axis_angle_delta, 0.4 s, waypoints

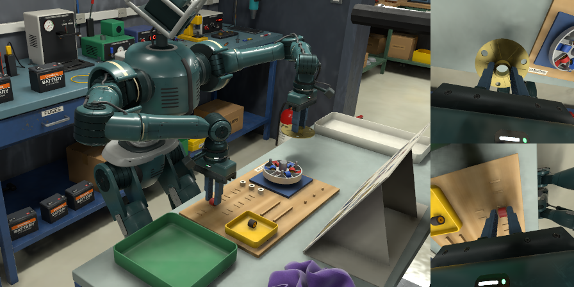R 421 -187 917, 0 0 -100, -100 0 0, 20. L 425 234 1002, 0 0 -100, -1 -100 0, 34. Base. Camera 1088 -1006 1575, -57 70 -42, 76 65 4

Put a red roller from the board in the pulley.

right position: 0.0 0.0 0.0; rotation: 0.83 -0.23 -0.51 0.1; gripper: 0.0
left position: 0.0 0.0 0.1; gripper: 0.0
base: 0.0 0.0 0.0
